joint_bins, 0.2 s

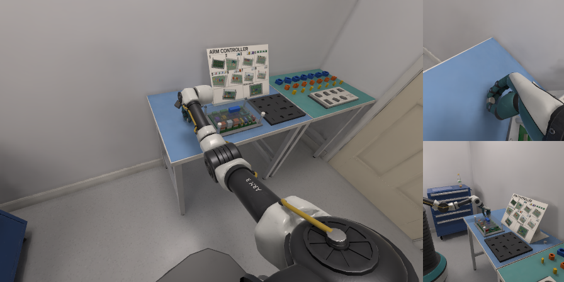R joints 60 15 49 14 -65 -8, 715 -380 19, 0 0 -100, 100 -5 0, 9, tips 15 34 124, 24 56 125, 5 59 125, -10 40 61, -21 39 55. Torso joints 221. Base. Head -36 40. Camera 136 -54 574, 51 -45 -73, -58 -81 9

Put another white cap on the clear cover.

128 128 131 128 125 129 0 128 128 128 128 128 128 128 128 128 128 128 127 128 128 127 128 128 128 128 128 128
